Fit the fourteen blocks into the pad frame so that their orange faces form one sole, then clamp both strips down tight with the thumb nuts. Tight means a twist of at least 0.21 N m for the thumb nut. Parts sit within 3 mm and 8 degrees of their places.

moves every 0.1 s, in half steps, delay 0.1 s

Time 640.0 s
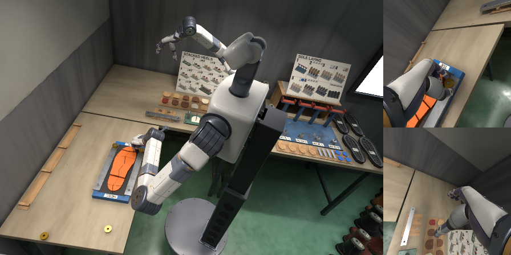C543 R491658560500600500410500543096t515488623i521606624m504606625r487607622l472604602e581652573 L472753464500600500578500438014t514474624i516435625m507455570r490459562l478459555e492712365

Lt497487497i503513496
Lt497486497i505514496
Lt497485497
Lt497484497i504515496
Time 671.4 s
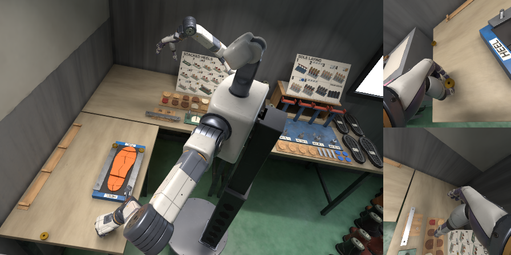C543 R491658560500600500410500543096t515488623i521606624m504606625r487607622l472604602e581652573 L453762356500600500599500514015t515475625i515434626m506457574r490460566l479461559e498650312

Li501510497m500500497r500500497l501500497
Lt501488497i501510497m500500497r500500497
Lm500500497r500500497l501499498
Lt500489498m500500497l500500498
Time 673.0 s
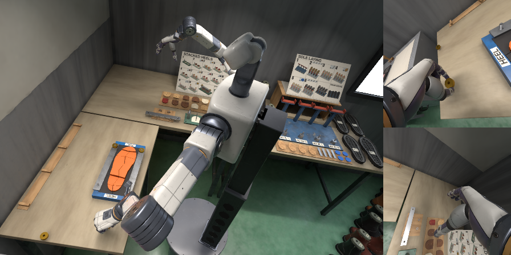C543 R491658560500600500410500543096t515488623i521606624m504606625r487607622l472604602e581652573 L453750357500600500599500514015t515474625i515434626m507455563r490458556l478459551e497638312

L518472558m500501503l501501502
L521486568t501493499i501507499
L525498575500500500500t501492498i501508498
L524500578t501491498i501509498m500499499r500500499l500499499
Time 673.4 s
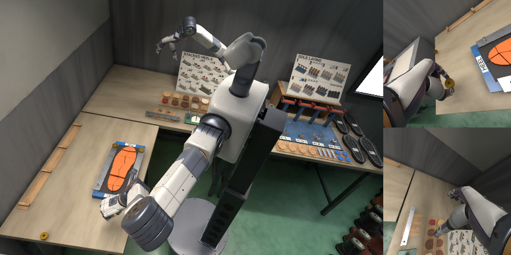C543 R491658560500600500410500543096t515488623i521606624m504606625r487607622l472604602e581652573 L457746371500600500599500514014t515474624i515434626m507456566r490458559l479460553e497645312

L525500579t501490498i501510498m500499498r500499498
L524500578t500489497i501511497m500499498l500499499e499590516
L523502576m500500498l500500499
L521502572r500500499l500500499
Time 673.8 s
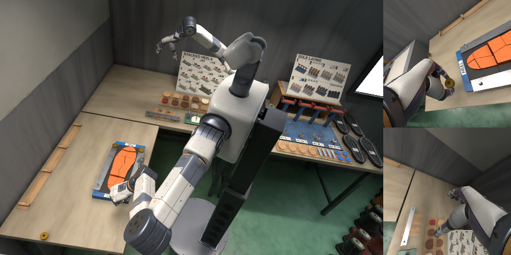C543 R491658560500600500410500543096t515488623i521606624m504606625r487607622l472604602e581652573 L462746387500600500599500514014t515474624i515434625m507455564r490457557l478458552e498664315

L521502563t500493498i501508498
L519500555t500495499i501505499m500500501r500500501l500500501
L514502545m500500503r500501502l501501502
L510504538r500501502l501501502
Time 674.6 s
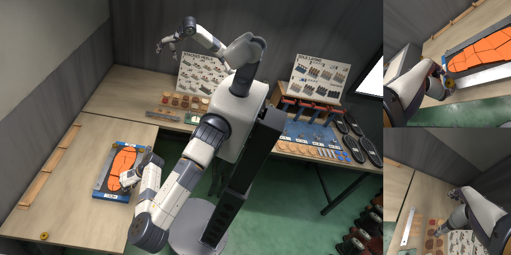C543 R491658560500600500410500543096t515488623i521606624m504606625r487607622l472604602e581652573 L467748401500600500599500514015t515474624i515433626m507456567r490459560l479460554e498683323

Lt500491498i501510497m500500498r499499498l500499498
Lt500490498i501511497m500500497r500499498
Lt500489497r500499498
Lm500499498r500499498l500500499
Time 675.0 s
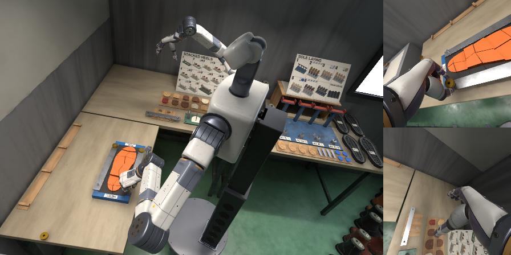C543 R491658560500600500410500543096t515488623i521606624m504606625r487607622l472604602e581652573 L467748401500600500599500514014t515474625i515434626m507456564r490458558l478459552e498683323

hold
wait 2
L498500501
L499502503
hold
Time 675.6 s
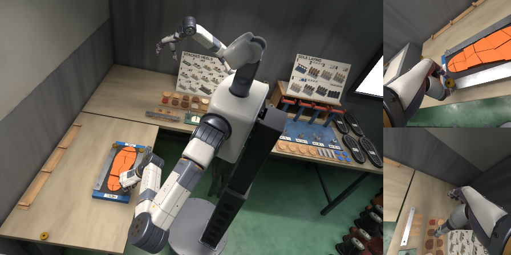C543 R491658560500600500410500543096t515488623i521606624m504606625r487607622l472604602e581652573 L466748401500600500599500514014t515474624i515434626m507455563r490457556l478459551e498683323

hold
hold
L501500502
hold
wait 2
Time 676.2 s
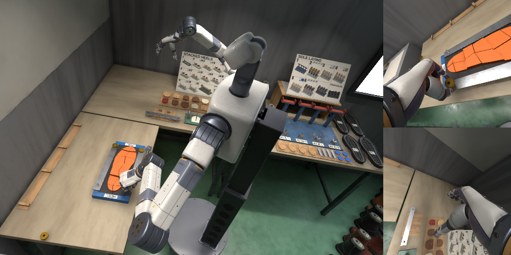C543 R491658560500600500410500543096t515488623i521606624m504606625r487607622l472604602e581652573 L466749402500600500599500514014t515474624i515434626m507455563r490457556l478459551e498684324

L500502500
hold
L500504500
hold
L500504500
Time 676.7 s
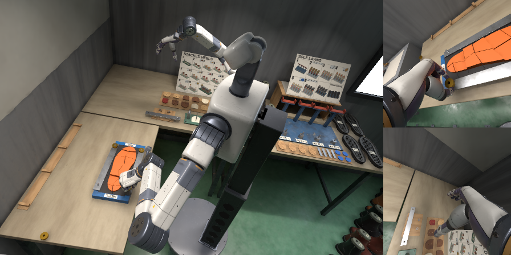C543 R491658560500600500410500543096t515488623i521606624m504606625r487607622l472604602e581652573 L466749402500600500599500514014t515474624i515434626m507455563r490457556l478459551e498684324

L500504500
L500504500
L500504500
L500504500
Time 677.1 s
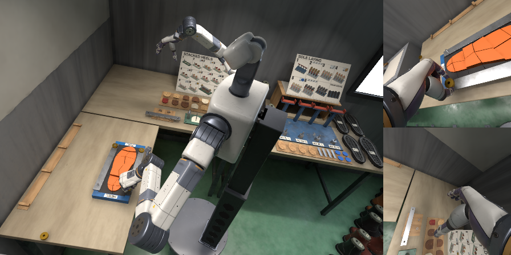C543 R491658560500600500410500543096t515488623i521606624m504606625r487607622l472604602e581652573 L466750402500600500599500514014t515474624i515434626m507455563r490457556l478459551e498684324

L500506500
hold
L500504500
L500504500
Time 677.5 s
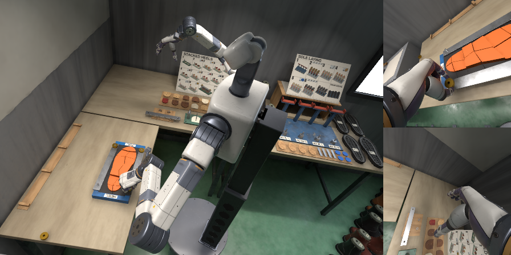C543 R491658560500600500410500543096t515488623i521606624m504606625r487607622l472604602e581652573 L466751402500600500599500514014t515474624i515434626m507455563r490457556l478459551e498685324

hold
L500502500
L500502500
hold
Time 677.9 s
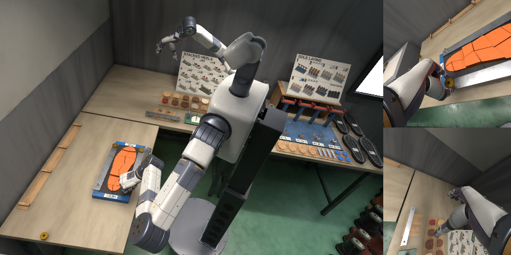C543 R491658560500600500410500543096t515488623i521606624m504606625r487607622l472604602e581652573 L466752402500600500599500514014t515474624i515434626m507455563r490457556l478459551e499685324

L501502502
L501502502
L500502500
L500502500t501490498i502512497
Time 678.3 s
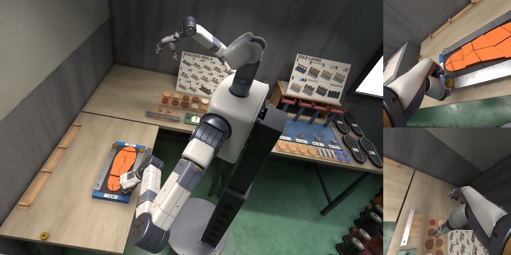C543 R491658560500600500410500543096t515488623i521606624m504606625r487607622l472604602e581652573 L466752401500600500599500514014t514474624i515434626m507455563r490457556l478459551e499685324

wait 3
Lt501495499i501505499m500500501r500500501l500500501
Lt500504500i500496500m500500502r500501502l500501502
Lt500505500i500495500m500500503r500501502
Lr500500502l501500502
L500502500m500500502r500500502l501500502
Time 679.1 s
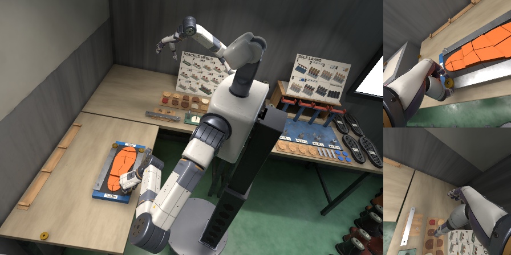C543 R491658560500600500410500543096t515488623i521606624m504606625r487607622l472604602e581652573 L466752402500600500599500514020t514478624i515430626m507455565r490458558l478459553e499685324

Lm500500502
Lt500499500i500502500r500500501
Lt500494499i500506499m500500502r500500501l500500501
Lt501488498i501512498
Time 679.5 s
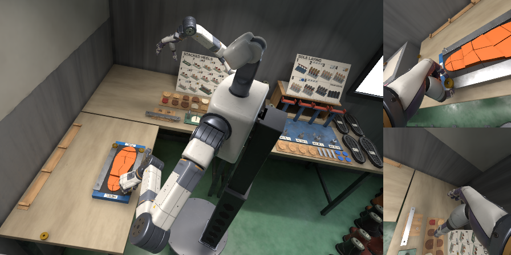C543 R491658560500600500410500543096t515488623i521606624m504606625r487607622l472604602e581652573 L466753402500600500599500514020t514478624i515430626m507455568r490458560l478459555e499685324

Lt501486498i501514498
Lt498488498i502513498r500500501
Li503513497
Lt497488497i504513496m500500501l500500501
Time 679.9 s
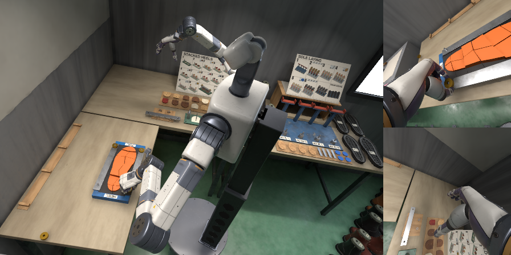C543 R491658560500600500410500543096t515488623i521606624m504606625r487607622l472604602e581652573 L466752402500600500599500514014t513473624i515434626m507455569r490458561l478459555e499685324

Lt496487497i504513496
Lt496486497i505513496
L500500500t496485498i504514496
Lt498484498i503515496
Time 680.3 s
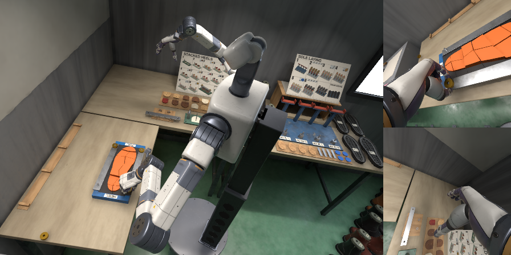C543 R491658560500600500410500543096t515488623i521606624m504606625r487607622l472604602e581652573 L466753402500600500599500514012t507472624i522436626m507455569r490458562l478459556e499685324

Lt500484498
Lt501484498i499514496
Lt496497500i503502500
Lt495501500i505499500
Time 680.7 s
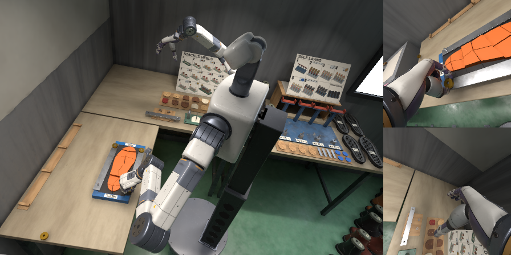C543 R491659560500600500410500543096t515488623i521606624m504606625r487607622l472604602e581652573 L467752402500600500599500514005t500468624i529441625m507455570r490458562l478459556e499685324

Lt496502500i504498500
Lt501504500i499495500
Lt508507500i492492500
Lt514508500i486492500
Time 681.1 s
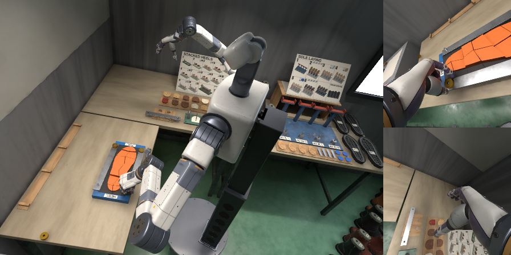C543 R491658560500600500410500543096t515488623i521606624m504606625r487607622l472604602e581652573 L466753402500600500599500514010t498471625i531437626m507455570r490458562l478459556e499685324

Lt514507500i486494500
Lt509500499i491501499
Lt505492499i497509499
Lt502487498i500514498
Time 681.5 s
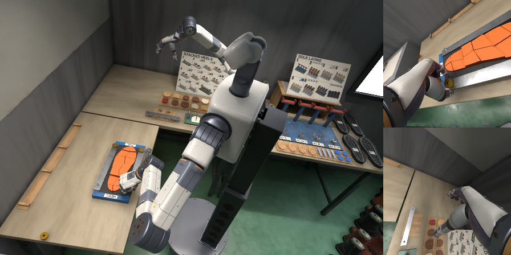C543 R491658560500600500410500543096t515488623i521606624m504606625r487607622l472604602e581652573 L466752402500600500599500514018t513476624i515432625m507455570r490458562l478459556e499685324

Lt499487498i502514498
hold
Lt498487497i504513497
Lt497487497i504513496
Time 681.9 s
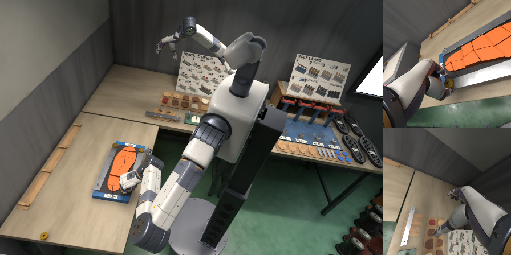C543 R491658560500600500410500543096t515488623i521606624m504606625r487607622l472604602e581652573 L466752402500600500599500514014t512474625i516434626m507455570r490458562l478459556e499685324

Lt497486497i504513496
Lt498485497i504514496
Lt499484498i504514496
Lt500484498i502514496
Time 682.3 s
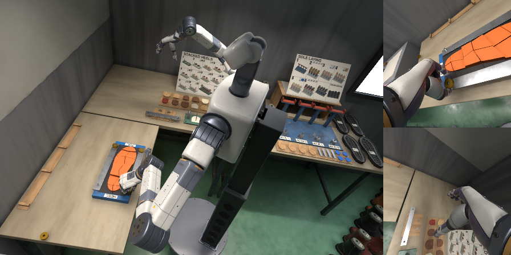C543 R491659560500600500410500543096t515488623i521606624m504606625r487607622l472604602e581652573 L466752402500600500599500514010t505471624i524437626m507455570r490458562l478459556e499685324

Li499514497
Lt497498500i502502500
Lt496501500i504499500
Lt495502500i504498500
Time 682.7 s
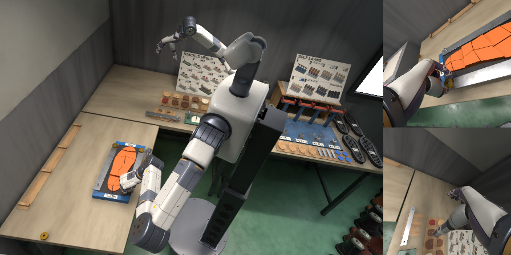C543 R491658560500600500410500543096t515488623i521606624m504606625r487607622l472604602e581652573 L466752402500600500599500514005t499468624i529440626m507455570r490458562l478459556e499685324

Lt499503500i502496500
Lt505507500i495493500
Lt512509500i488492500
Lt515507500i485493500
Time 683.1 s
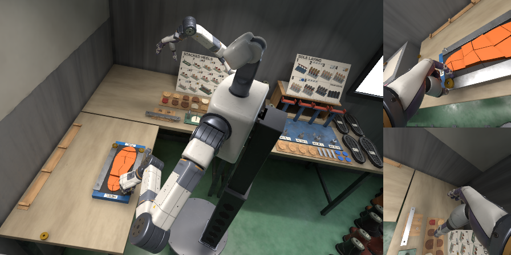C543 R491658560500600500410500543096t515488623i521606624m504606625r487607622l472604602e581652573 L466753402500600500599500514013t500473624i529434626m507455570r490458562l478459556e499685324

Lt512502500i489498500
Lt507495499i495506499
Lt503488498i500512498
Lt501486497i501514497
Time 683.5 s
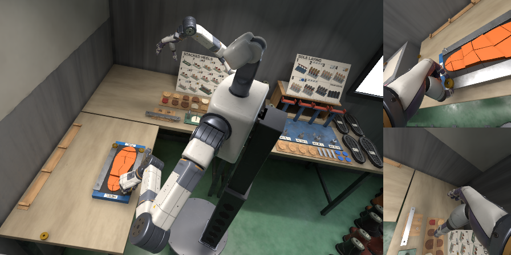C543 R491658560500600500410500543096t515488623i521606624m504606625r487607622l472604602e581652573 L466753402500600500599500514015t514474624i515433625m507455570r490458562l478459556e499685324

Lt498488498i502512497
Lt497489498
Lt497488498i504512497
Lt497487498i505513497
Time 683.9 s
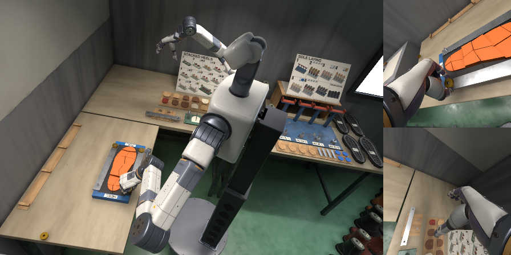C543 R491658560500600500410500543096t515488623i521606624m504606625r487607622l472604602e581652573 L466752402500600500599500514013t512473624i516435626m507455570r490458562l478459556e499685324

Lt497486498i505513497
Lt497485498i503514497
Lt499485498i502514497
Lt500485498i500514496
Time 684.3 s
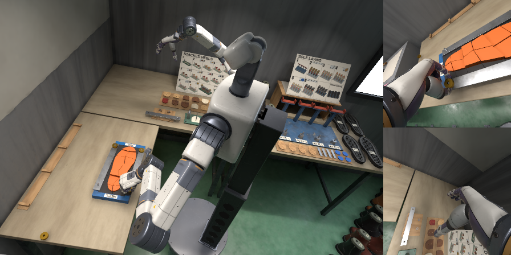C543 R491658560500600500410500543096t515488623i521606624m504606625r487607622l472604602e581652573 L466752402500600500599500514008t504470625i525438626m507455570r490458562l478459556e499685324

Li499513496
Lt496499500i503500500
Lt495502500i505498500
Lt497503500i504496500
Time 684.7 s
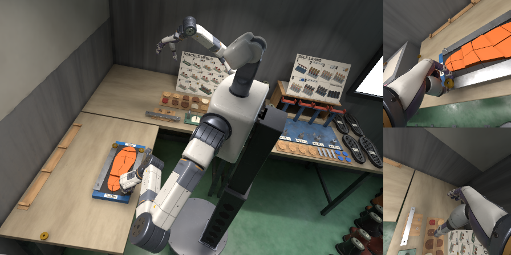C543 R491658560500600500410500543096t515488623i521606624m504606625r487607622l472604602e581652573 L466752402500600500599500514004t498467624i530441626m507455570r490458562l478459556e499685324

Lt502506500i498494500
Lt510508500i491492500
Lt515508500i486492500
Lt514505500i487496500
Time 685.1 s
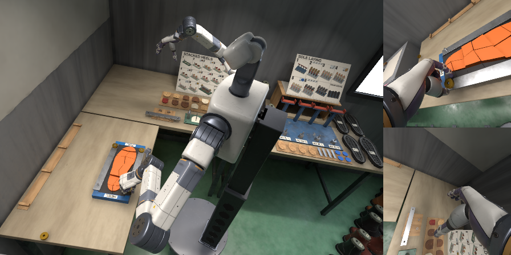C543 R491658560500600500410500543096t515488623i521606624m504606625r487607622l472604602e581652573 L466753402500600500599500514015t503474625i526433626m507455570r490458562l478459556e499685324

Lt508499499i492502499
Lt504491498i498510498
Lt502486497i501514497
Lt498488498i501512498
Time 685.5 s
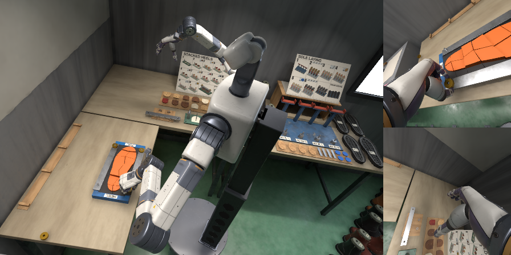C543 R491658560500600500410500543096t515488623i521606624m504606625r487607622l472604602e581652573 L466753402500600500599500514014t514474624i516434625m507455570r490458562l478459556e499685324

Li502512498
Lt497488497i503512497
L500502500t497488497i505512496
Lt497486497i505513496
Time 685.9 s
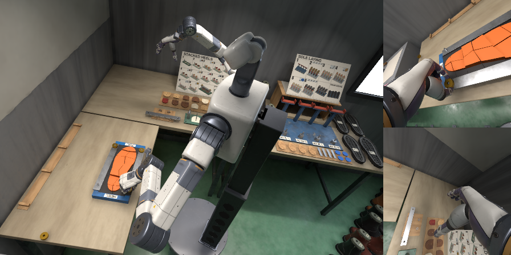C543 R491658560500600500410500543096t515488623i521606624m504606625r487607622l472604602e581652573 L466752402500600500599500514012t510473624i519436626m507455570r490458562l478459556e499685324

Lt497485498i504513497
Lt498485498i503513497
Lt499484499i501514497
hold
